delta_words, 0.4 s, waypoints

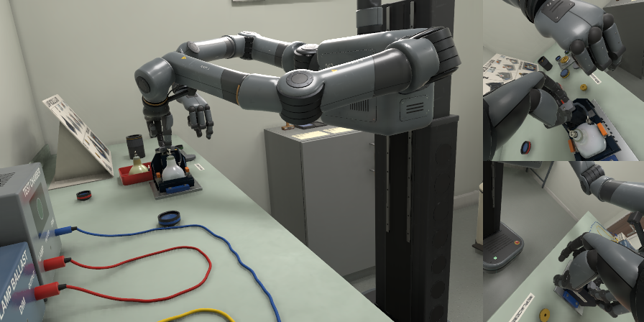R -137 198 1076, 0 100 0, 50 0 -87, 17, tips 17 23 123, 26 69 125, 6 44 74, -13 40 67. L -230 208 1006, 0 100 5, 34 5 -94, 15, tips 17 -31 123, 25 -62 125, 6 -62 124, -14 -43 56. Base. Camera 322, -3 26 96, 99 10 0

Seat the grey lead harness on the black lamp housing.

R right 0 open 1t500499500i500501500m500500499r500500501 L right 1 up 17 near 1 tipaway 0 close 14t503482495i500512496m499509496r500500500 B500500500
